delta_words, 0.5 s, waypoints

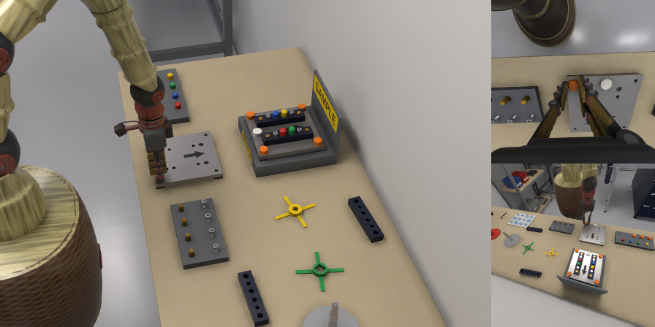R -228 1249 1262, 1 100 1, -24 -1 97, 22. Base. Camera 1298, 0 69 72, 100 0 0

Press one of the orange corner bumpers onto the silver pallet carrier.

R left 1 down 15 near 1 tipaway 0 close 22
